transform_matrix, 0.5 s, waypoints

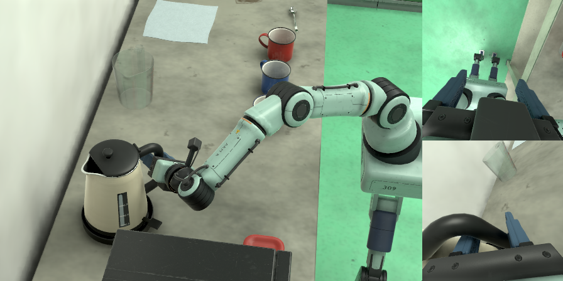R 166 -735 133, -73 -59 -34, -39 78 -49, 47. L 296 -31 369, 0 0 -100, 0 -100 0, 94. Camera 1352 -450 1407, -70 -8 -71, -14 99 2
right matrix: -0.553 -0.393 -0.734 0.166 0.227 0.777 -0.587 -0.735 0.801 -0.492 -0.341 0.133; gripper: 0.047
left matrix: 1.000 0.000 0.000 0.296 0.000 -1.000 0.000 -0.031 0.000 0.000 -1.000 0.369; gripper: 0.094

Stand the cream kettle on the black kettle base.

right matrix: -0.579 -0.376 -0.723 0.167 0.254 0.760 -0.598 -0.734 0.775 -0.530 -0.345 0.131; gripper: 0.039
left matrix: 1.000 0.000 0.000 0.296 0.000 -1.000 -0.001 -0.030 0.000 0.001 -1.000 0.369
